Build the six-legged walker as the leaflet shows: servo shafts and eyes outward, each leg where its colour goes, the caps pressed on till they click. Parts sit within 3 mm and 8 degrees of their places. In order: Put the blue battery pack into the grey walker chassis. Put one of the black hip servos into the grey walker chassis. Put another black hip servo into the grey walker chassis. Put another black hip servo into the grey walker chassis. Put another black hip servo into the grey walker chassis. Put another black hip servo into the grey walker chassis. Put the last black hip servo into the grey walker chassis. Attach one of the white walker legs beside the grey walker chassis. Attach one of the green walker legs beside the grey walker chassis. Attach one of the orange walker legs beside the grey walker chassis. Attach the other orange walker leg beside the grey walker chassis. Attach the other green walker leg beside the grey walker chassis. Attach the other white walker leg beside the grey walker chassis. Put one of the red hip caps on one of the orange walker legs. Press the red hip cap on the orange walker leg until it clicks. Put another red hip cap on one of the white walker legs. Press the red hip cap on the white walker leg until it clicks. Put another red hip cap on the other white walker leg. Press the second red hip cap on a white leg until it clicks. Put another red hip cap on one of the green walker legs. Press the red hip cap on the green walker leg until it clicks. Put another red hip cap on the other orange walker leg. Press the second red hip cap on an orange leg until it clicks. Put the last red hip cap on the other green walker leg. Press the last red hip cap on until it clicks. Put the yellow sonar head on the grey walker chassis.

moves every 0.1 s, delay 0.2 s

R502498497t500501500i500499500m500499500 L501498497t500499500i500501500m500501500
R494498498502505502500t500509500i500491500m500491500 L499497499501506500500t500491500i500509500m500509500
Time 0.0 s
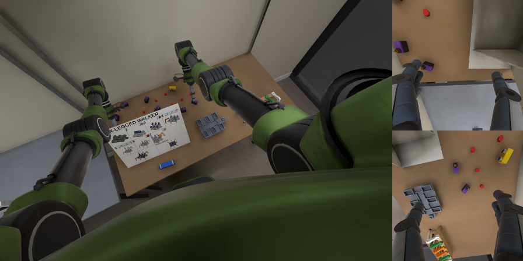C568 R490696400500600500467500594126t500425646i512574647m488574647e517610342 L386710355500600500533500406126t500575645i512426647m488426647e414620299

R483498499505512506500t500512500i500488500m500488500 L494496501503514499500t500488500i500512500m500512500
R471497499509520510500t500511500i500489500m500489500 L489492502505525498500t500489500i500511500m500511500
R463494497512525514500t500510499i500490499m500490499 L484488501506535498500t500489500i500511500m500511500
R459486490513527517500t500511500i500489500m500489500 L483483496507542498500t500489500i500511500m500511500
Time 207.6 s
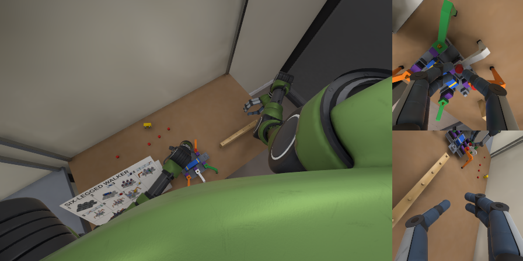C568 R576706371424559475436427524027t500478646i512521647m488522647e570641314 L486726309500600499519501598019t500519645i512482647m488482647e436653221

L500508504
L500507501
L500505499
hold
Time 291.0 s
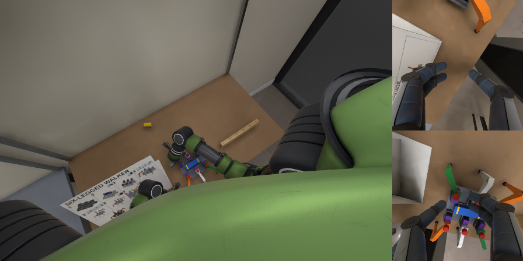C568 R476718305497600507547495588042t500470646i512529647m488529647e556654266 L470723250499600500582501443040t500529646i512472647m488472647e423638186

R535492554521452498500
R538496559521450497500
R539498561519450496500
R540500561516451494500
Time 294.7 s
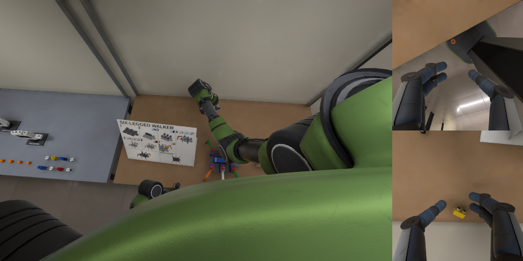C568 R519716377500600500400500494042t500470646i512529647m488529647e537650298 L470723250499600500582501443040t500529646i512472647m488472647e423638186

B496500523
B498500512
hold
hold
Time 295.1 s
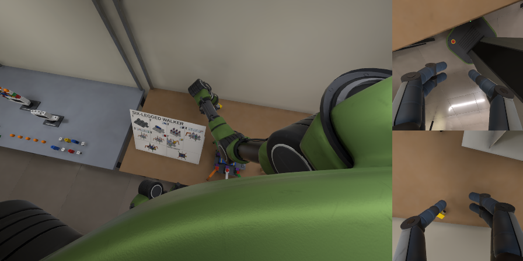C568 R519716377500600500400500494042t500470646i512529647m488529647e537650298 L470723250499600500582501443040t500529646i512472647m488472647e424638186

R507503508500494501500
R514507516499486501500
R523511527499478501500
R529513534499472502500
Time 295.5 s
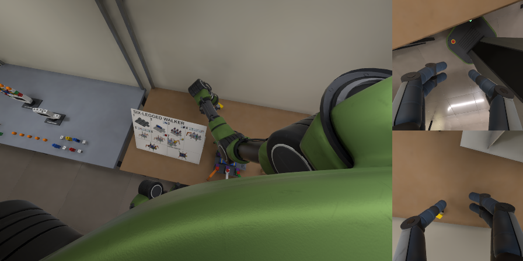C568 R520717378500600500400500491042t500470646i512529647m488529647e537649298 L470723250499600500582501443040t500529646i512472647m488472647e423638185

R534516541500467502500
R536518543500464502500
R534518541501464502500
R530518535501468502500
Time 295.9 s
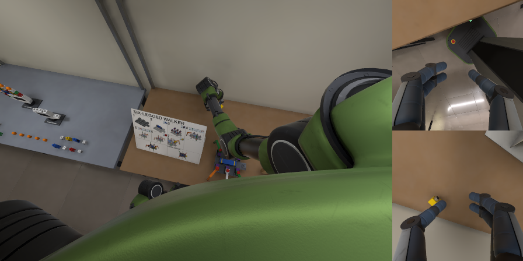C568 R530722390498600497409497458042t500470646i512529647m488529647e539648305 L470723250499600500582501443040t500529646i512472647m488472647e423638186

R521517525501474502500
R513518515501481501500
R506518507501488501500
R503517502
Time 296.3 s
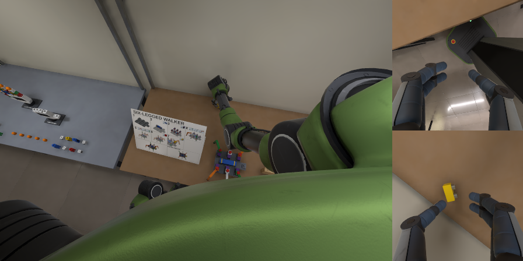C568 R538729402496600496430494429042t500470646i512529647m488529647e542645311 L470723250499600500582501443040t500529646i512472647m488472647e423638185

R501513500
R500509499
R500505500
hold
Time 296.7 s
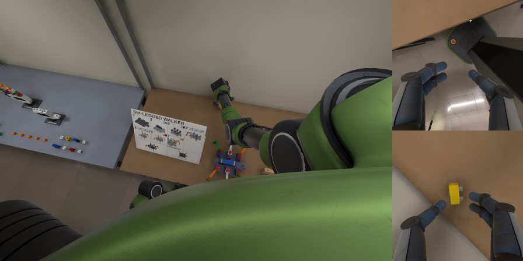C568 R540735403496600496436494423042t500470646i512529647m488529647e542644314 L470723250499600500582501443040t500529646i512472647m488472647e423638185

hold
R500500499
hold
hold
hold
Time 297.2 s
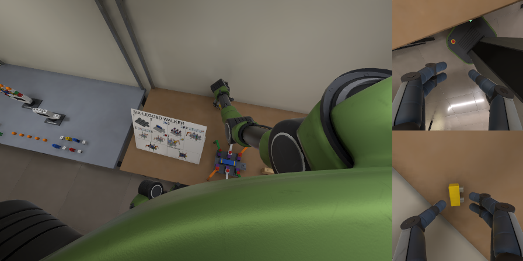C568 R539736403496600496436494423042t500470646i512529647m488529647e542643314 L470723250499600500582501443040t500529646i512472647m488472647e423638185

hold
hold
hold
R500498498
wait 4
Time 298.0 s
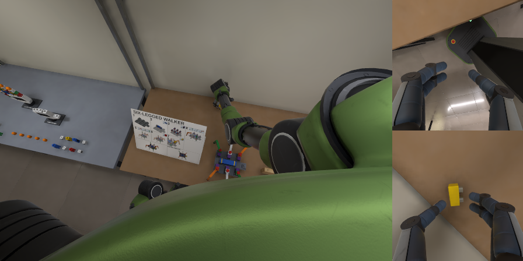C568 R539736403496600496436494423042t500470646i512529647m488529647e542644314 L470723250499600500582501443040t500529646i512472647m488472647e423638185

R502502498500501499500
R503505498500502499500
R503509498
R502512498
R501514499
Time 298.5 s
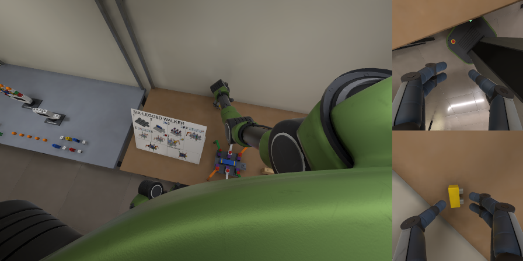C568 R540737403497600496435495424042t500470646i512529647m488529647e542643315 L470723250499600500582501443040t500529646i512472647m488472647e423638185

R501514499t500505500i500495500m500496500
R500511499t500506500m500495500
R500507499t500506500i500495500m500495500
Rt500506500i500494500m500495500
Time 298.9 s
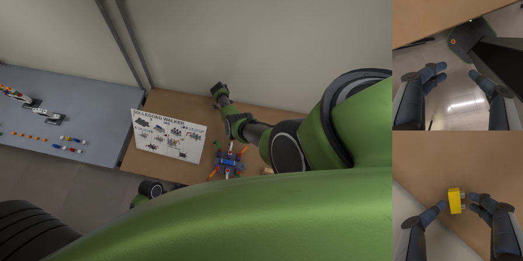C568 R540742403497600496434495425034t500474646i512525647m488526647e542641318 L470723250499600500582501443040t500529646i512472647m488472647e423638185

Rt500506500i500495500m500495500
Rt500506500i500494500m500495500
Rt500503499i500498499m500499500
Rt500506497i500495498m500496498
Rt500511496i500492497m500493498
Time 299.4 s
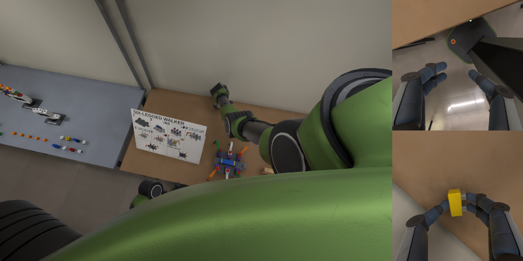C568 R540743403497600496435495425028t500478646i512522647m488523647e541641319 L470723250499600500582501443040t500529646i512472647m488472647e423638185

R500496499t500512496i500490497m500491497
R500492499
R500486499
R501480498500502501500
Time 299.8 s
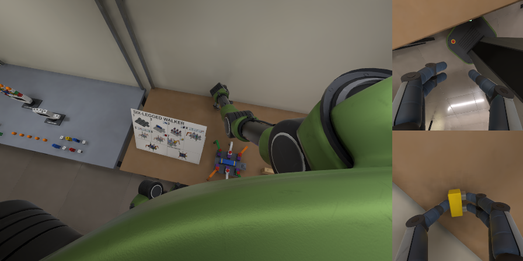C568 R540742403497600496434495425026t500479645i512522647m488522646e542641318 L470723250499600500582501443040t500529646i512472647m488472647e423638185

R502475497500509503500
R504474494499519506500
R506473487499531509500
R510473478498540512500
